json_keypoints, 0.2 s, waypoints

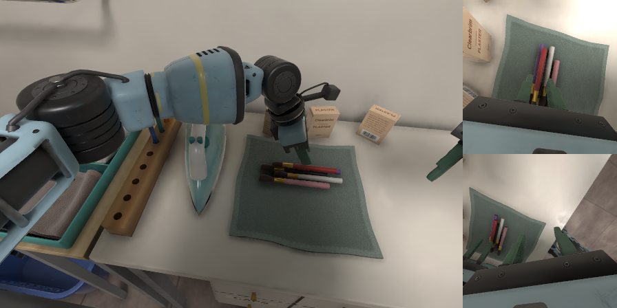R 420 -285 1011, 0 0 -100, -79 -62 0, 56. L 568 -107 890, 0 -47 -88, -100 0 0, 28. Base. Head 9 49. Camera 200 12 1283, 65 10 -75, 15 -99 0
{"right": {"points": [420.0, -285.6, 1131.1, 450.1, -261.7, 1011.2, 390.3, -308.9, 1011.0]}, "left": {"points": [568.2, -50.2, 996.1, 544.1, -106.6, 890.3, 591.7, -106.5, 890.1]}, "base": [0.0, 0.0, 0.000], "head": [0.152, 0.849]}

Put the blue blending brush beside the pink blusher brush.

{"left": {"points": [568.2, -50.2, 1005.1, 544.1, -106.6, 899.3, 591.7, -106.5, 899.1]}, "head": [0.154, 0.849]}
